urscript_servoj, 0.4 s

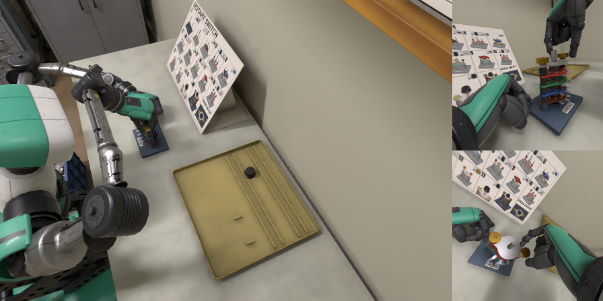R joints 154 20 -88 108 93 -96 94, 480 35 130, 0 0 -100, 99 -12 0, 8, tips 0 31 125, 30 62 125, 6 45 69, -10 42 61, -21 41 56. L joints 107 88 -84 129 141 -21 -21, 517 127 24, 6 -74 -67, -78 39 -49, 0, tips 21 -44 80, 18 -45 124, 6 -43 74, -10 -40 67, -22 -39 60. Torso joints 50. Base. Camera 432 -577 806, 27 51 -82, 89 -45 2
servoj([2.6881, 0.3521, -1.5306, 1.8864, 1.6188, -1.6828, 1.6343]) # right
rq_move(234) # right
set_thumb([0.000, 0.031, 0.125]) # right
set_index([0.030, 0.062, 0.125]) # right
set_middle([0.006, 0.045, 0.069]) # right
set_ring([-0.010, 0.042, 0.061]) # right
set_little([-0.021, 0.041, 0.056]) # right
servoj([1.8589, 1.5443, -1.4646, 2.2594, 2.4690, -0.3605, -0.3630]) # left
rq_move(255) # left
set_thumb([0.021, -0.044, 0.080]) # left
set_index([0.018, -0.045, 0.124]) # left
set_middle([0.006, -0.043, 0.074]) # left
set_ring([-0.010, -0.040, 0.067]) # left
set_little([-0.022, -0.039, 0.060]) # left
set_torso([0.050])
set_base([0.000, 0.000, 0.0000])

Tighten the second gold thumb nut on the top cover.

rq_move(255) # right
set_thumb([0.009, 0.041, 0.124]) # right
set_index([0.024, 0.051, 0.123]) # right
servoj([1.8590, 1.5435, -1.4647, 2.2590, 2.4678, -0.3604, -0.3618]) # left
set_thumb([0.021, -0.044, 0.081]) # left
set_index([0.017, -0.048, 0.124]) # left
set_ring([-0.010, -0.040, 0.066]) # left
